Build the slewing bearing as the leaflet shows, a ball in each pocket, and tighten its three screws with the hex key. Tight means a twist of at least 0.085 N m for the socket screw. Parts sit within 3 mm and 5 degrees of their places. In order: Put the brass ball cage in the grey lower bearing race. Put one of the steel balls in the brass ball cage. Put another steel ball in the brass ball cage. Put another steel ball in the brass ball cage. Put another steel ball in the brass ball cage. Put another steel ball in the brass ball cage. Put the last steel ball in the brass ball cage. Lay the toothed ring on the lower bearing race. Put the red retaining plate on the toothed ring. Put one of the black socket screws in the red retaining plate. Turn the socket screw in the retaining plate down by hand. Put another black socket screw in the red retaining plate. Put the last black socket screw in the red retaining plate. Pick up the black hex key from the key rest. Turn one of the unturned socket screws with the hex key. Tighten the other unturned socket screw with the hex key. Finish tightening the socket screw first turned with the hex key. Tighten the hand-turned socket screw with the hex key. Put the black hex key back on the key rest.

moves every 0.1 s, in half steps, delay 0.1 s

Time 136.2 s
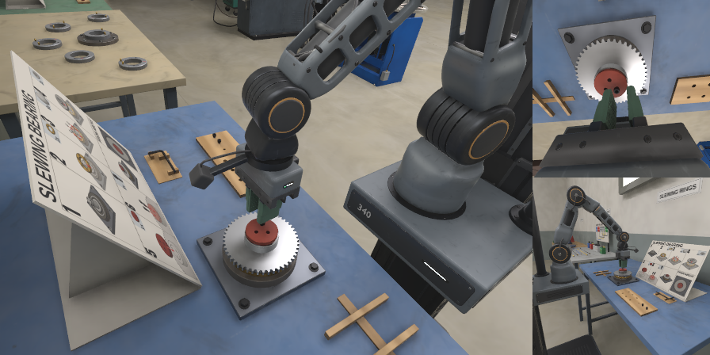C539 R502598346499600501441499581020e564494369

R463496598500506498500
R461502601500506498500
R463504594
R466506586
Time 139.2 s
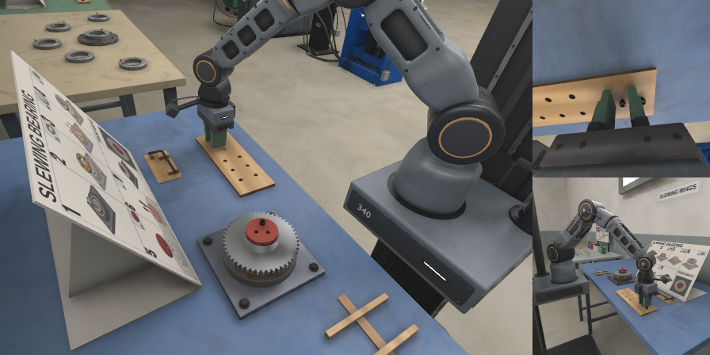C539 R473619426500600500445500584023e534517401

hold
hold
hold
hold
R500500500500500500497
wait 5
R500484500
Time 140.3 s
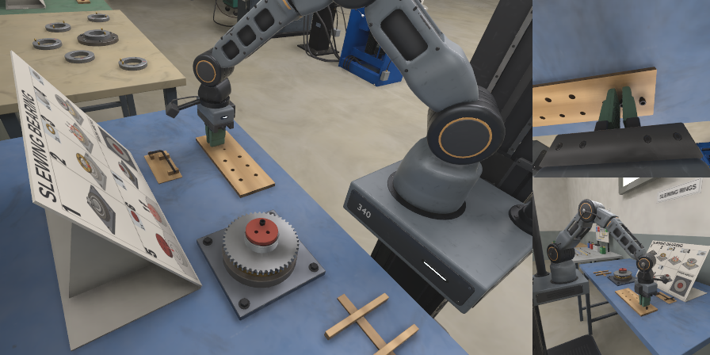C539 R473619426500600500445500584009e534517401

R498466498
R503452486
R508448469
R514446439
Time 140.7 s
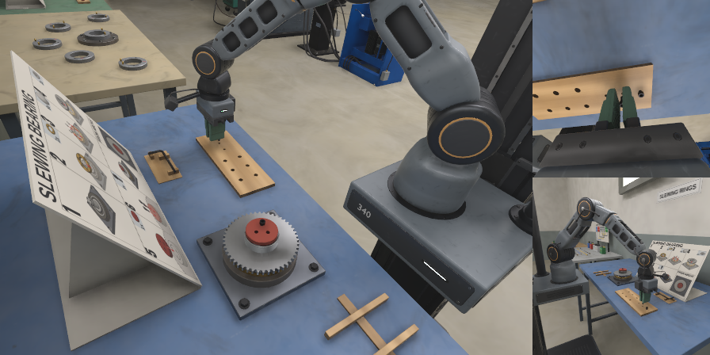C539 R473613425500600500445500584009e537514400

R522450415
R525460406
R527468408
R525474410
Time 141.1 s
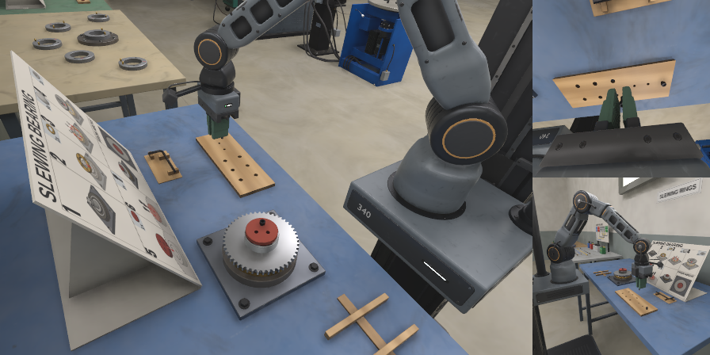C539 R477603410500600501445499583009e544505391

R525478410
R525480410
R524482412
R523482409
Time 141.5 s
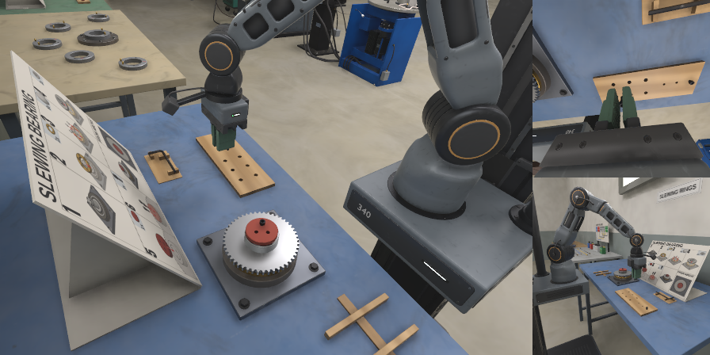C539 R482598391500600501445499584009e551499383

R523484409
R523486407
R525488406
R525492406
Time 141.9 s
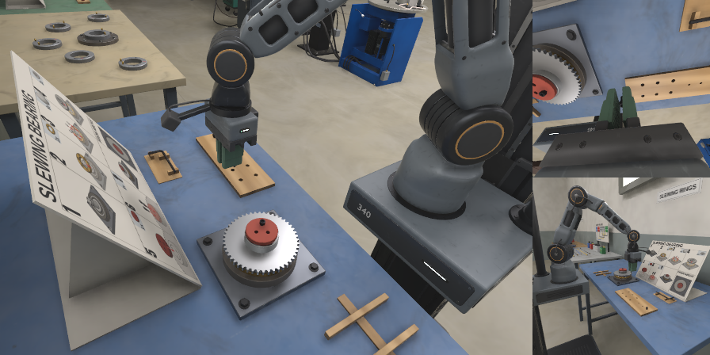C539 R487595372500600501445499584009e557496376

R527494408
R529494410
R530496412
R530506420
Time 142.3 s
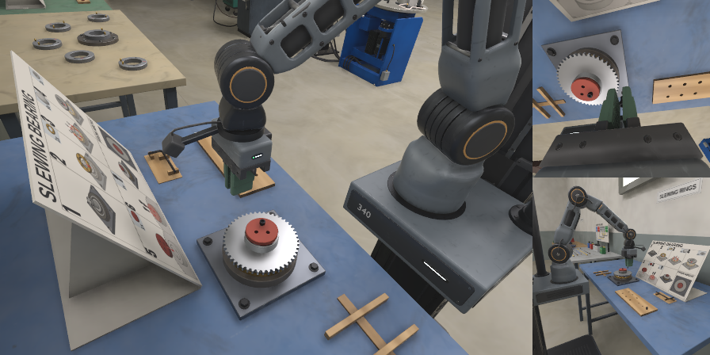C539 R493593352500600501445499584009e560495370

R527516434
R517520457
R508520478
R502518494
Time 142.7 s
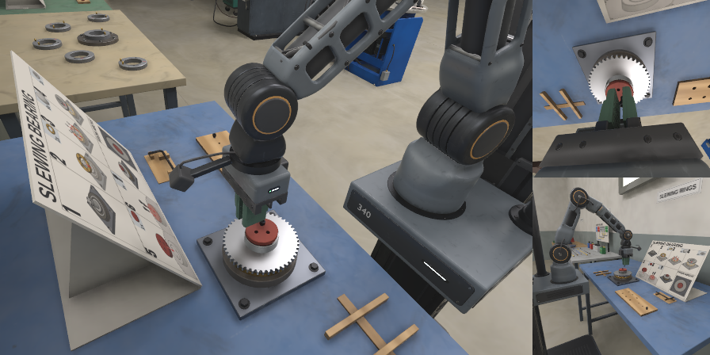C539 R498595339500600501445499584009e561496366

R500516500
R500510500
hold
R500502500
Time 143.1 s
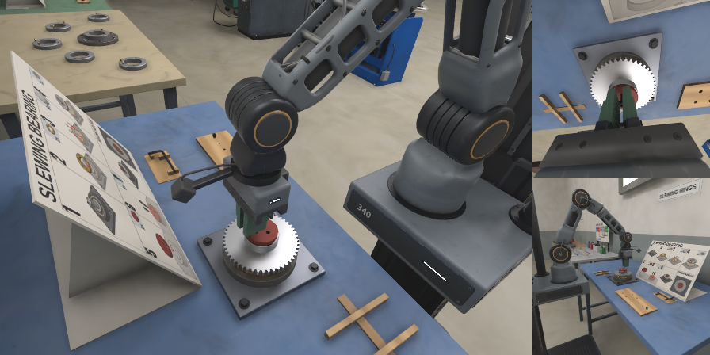C539 R498599338500600500445500584009e559496365

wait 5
R500502498
hold
R498504500
R500504502
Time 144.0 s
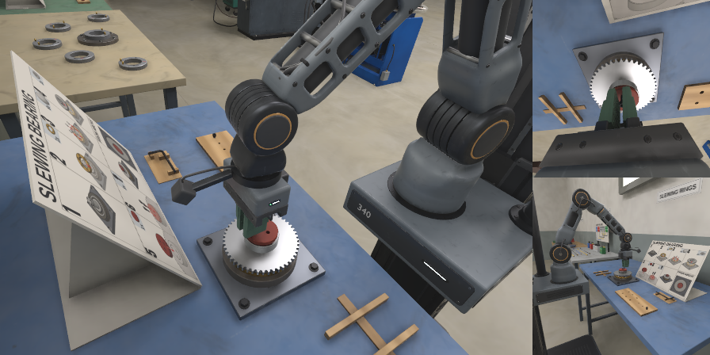C539 R498599337500600500445500584009e559497365

R500504502
R500504500
R500504500
R500504500
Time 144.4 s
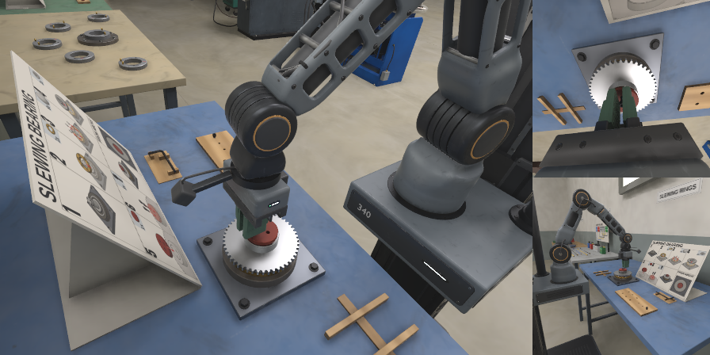C539 R498600338500600500445500584009e559497365

R502504500
R500504500
R500504500
R498504500
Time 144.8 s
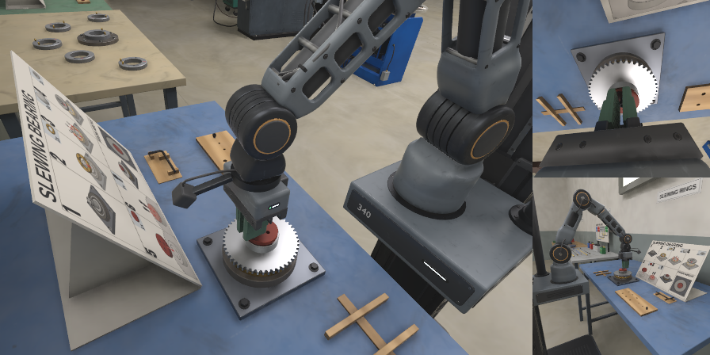C539 R498601338500600500445500584009e558497364

R500504500
R500504500
R500500500
hold
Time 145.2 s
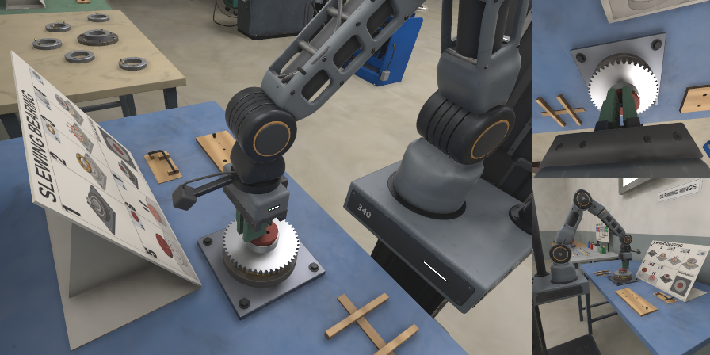C539 R498602338500600500445500584009e558497364

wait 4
R500500500500500500506
hold
hold
hold
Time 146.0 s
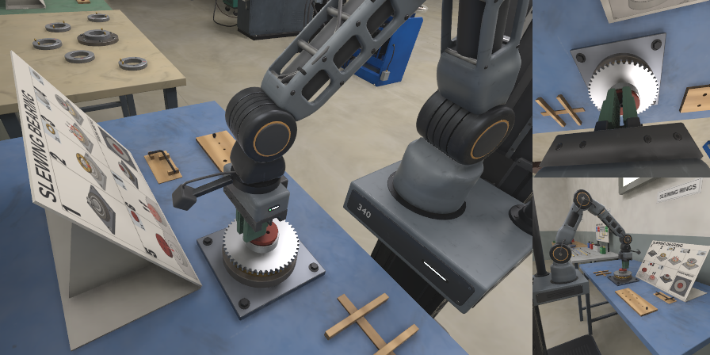C539 R498602338500600500445500584013e558497364

hold
hold
R500484500
R500470502
R497474510500498500505
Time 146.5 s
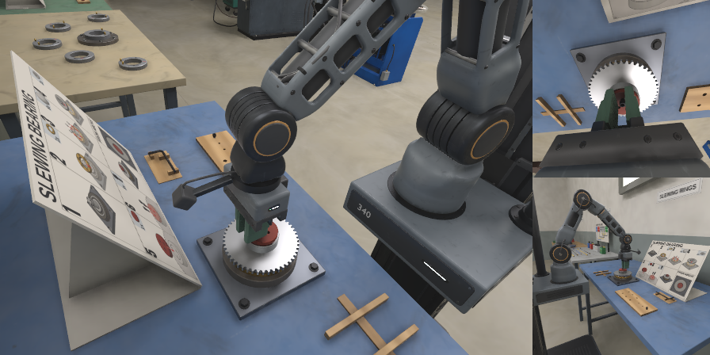C539 R498601338500600500445500584015e558497364

R492486522500494500503
R485494547500494500500
R479498571500492500504
R476502588500492500500
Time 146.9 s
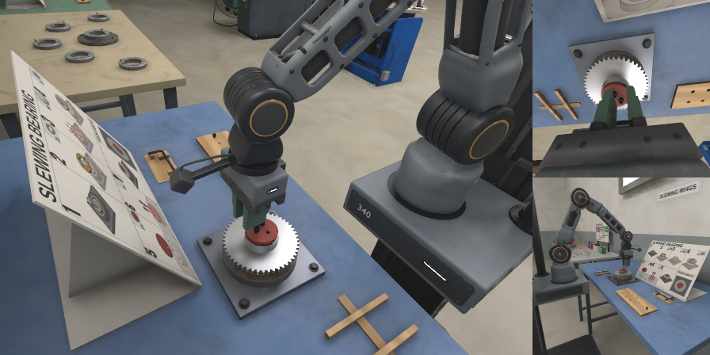C539 R497597342500600500442500582018e560496367

R471502594500492500500
R471502594502492500500
R469500590502492500500
R472502584500492500500
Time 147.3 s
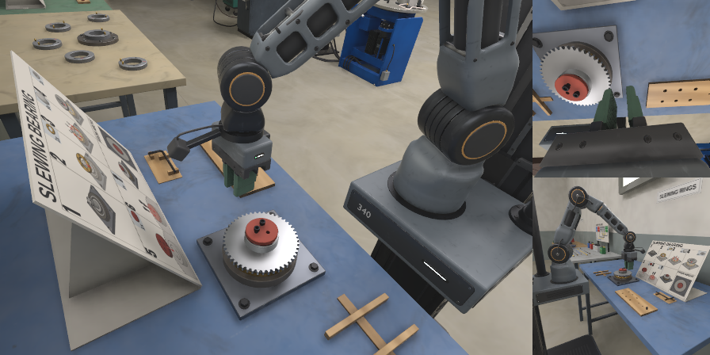C539 R491597362500600500438500578019e558496373

R474502580500492500500
R476504580502492500500
R476506582502492500500
R476508586502492500500
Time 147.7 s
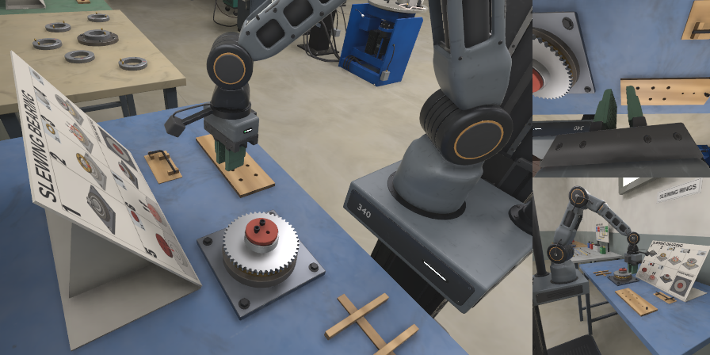C539 R486598379500600500433500574019e554498379

R474510588500492500500
R474512584500492500500
R474514582502492500500
R474518580502492502500
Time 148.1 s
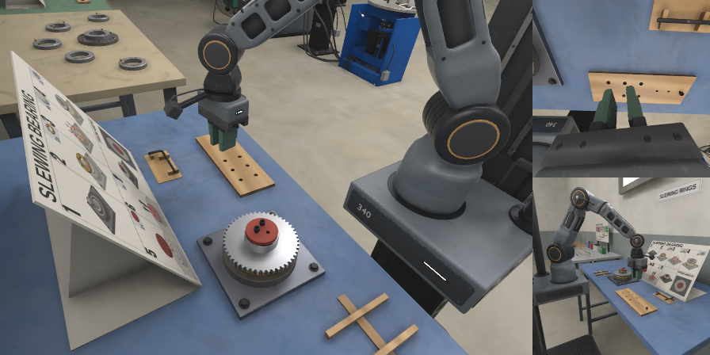C539 R480600397500600499429501570019e549501386

R474522578500492502500
R475524574500492500500
R477524571502490500500
R477526567502490500500
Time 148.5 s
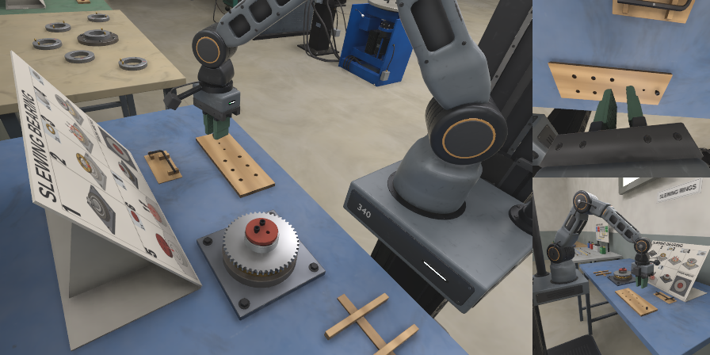C539 R475604413500600499425500566019e542507393

R479526563500492500500
R482530557500494500500
R486534549502494502500
R491540535
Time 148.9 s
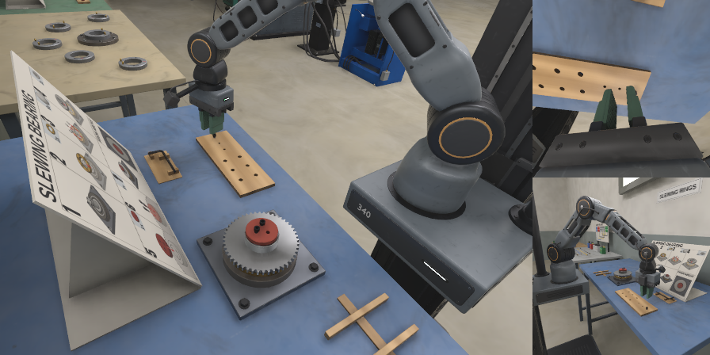C539 R471610427500600500421501561019e537514400

R494544522
R497536508500500500500
R498524502
hold
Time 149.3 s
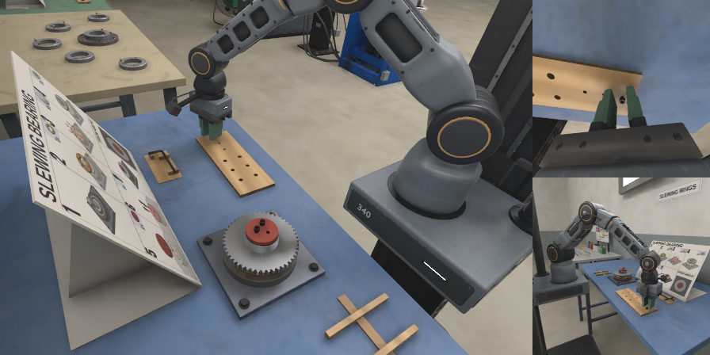C539 R469618432500600500420500560019e533520404

R500504500
hold
R500500500500500500489
hold
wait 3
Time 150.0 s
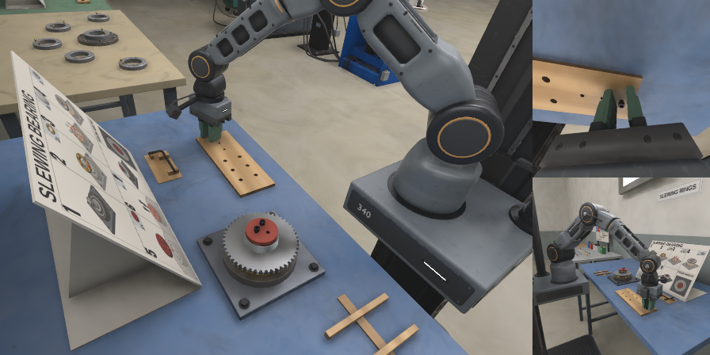C539 R469619432500600500420500560019e532520404

hold
R500500500
hold
R500500500500500500497
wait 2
R500482500
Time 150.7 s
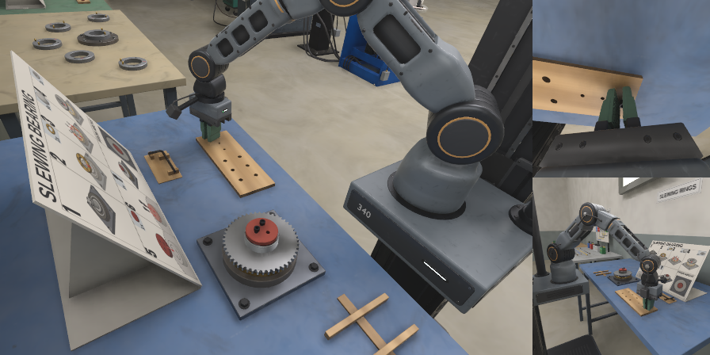C539 R469619432500600500420500560009e532520404

R500466498500498500500
R505452488500488500500
R510450475500476500500
R517452455500466500500
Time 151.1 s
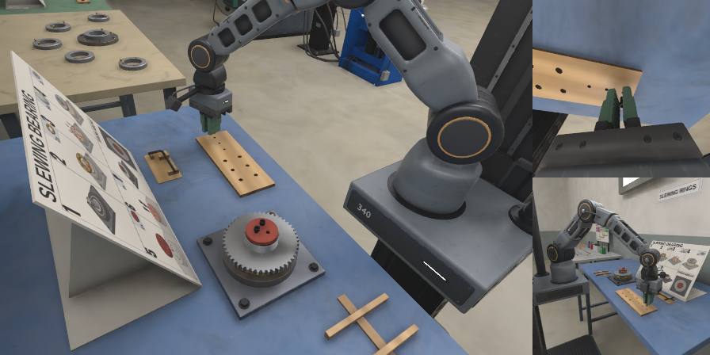C539 R470612430500600500416500555009e535517403

R523458437500464500500
R528464424500462500500
R530470416500462500500
R530476420500462498500
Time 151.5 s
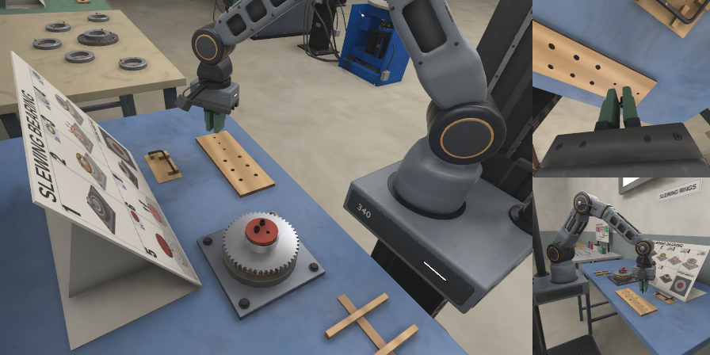C539 R475604417499600500405499531009e541508396

R527478428500464498500
R525480434498464500500
R525482436498462500500
R527484436500462500500
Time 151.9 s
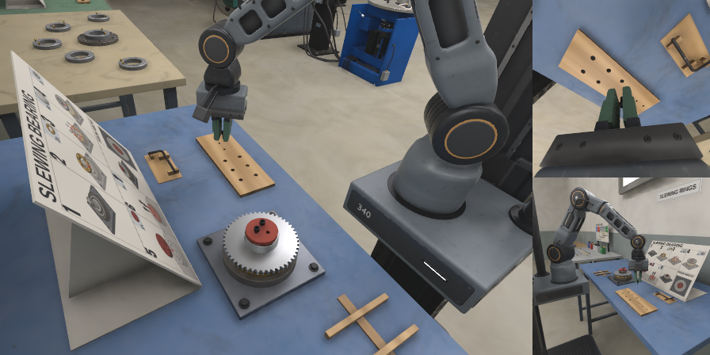C539 R481599402499600500400499505009e548502388

R527486434500462500500
R529488434500464500500
R529490436498464498500
R527490436498464498500
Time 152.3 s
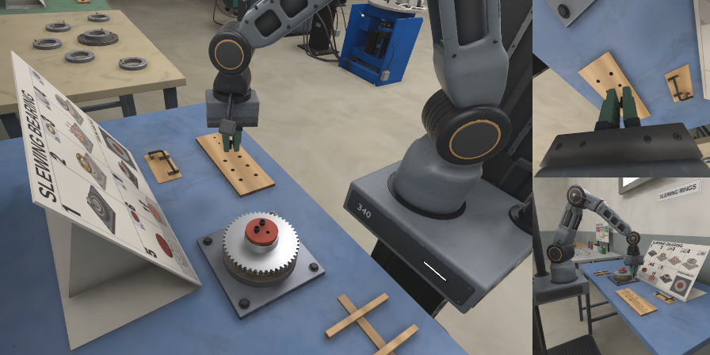C539 R486596388499600500403499477009e555497382

R525488434500462500500
R527490432500462500500
R527490432500464500500
R527492432498464500500
